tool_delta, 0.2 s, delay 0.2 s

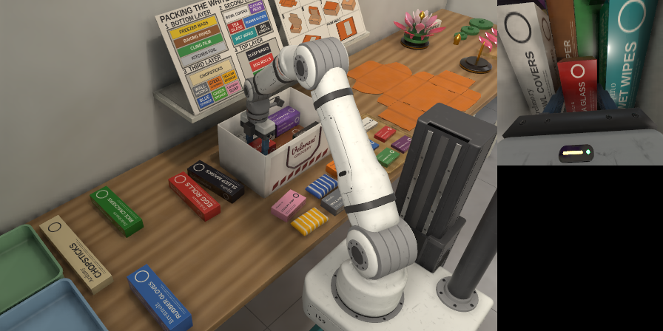R 27 884 1110, 0 100 -1, 68 -1 -73, 58. Base. Camera 986, 0 65 76, 100 0 0

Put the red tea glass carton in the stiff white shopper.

R500500510500500500492
